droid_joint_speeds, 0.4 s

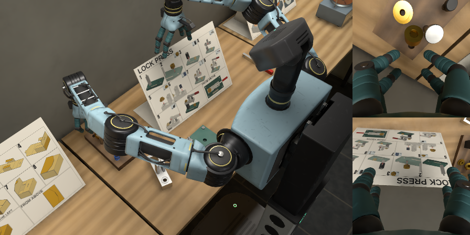R joints 116 15 -89 68 111 -106 -34, 502 -57 336, 0 0 -100, 0 100 0, 112, tips 19 -66 131, 19 66 131, -19 66 131, -19 -66 131. L joints 96 30 -112 49 106 -80 -37, 620 292 94, 0 0 -100, -60 80 0, 37, tips 18 28 132, 19 -26 131, -19 -26 132, -19 26 132. Torso joints 655. Base. Camera -187 677 1156, 43 -46 -78, -74 -68 0

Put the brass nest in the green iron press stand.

[-0.01, 0.02, 0.00, 0.04, 0.00, 0.02, 0.02, 0.00, 0.000, 0.000, 0.000, 0.000, 0.000, 0.000, 0.000, 0.000, 0.000, 0.000, 0.000, 0.000, -0.09, 0.07, -0.07, 0.20, -0.03, 0.19, -0.03, 0.53, 0.000, 0.000, 0.000, 0.000, 0.000, 0.000, 0.000, 0.000, 0.000, 0.000, 0.000, 0.000, 0.008, 0.000, 0.000, 0.000]
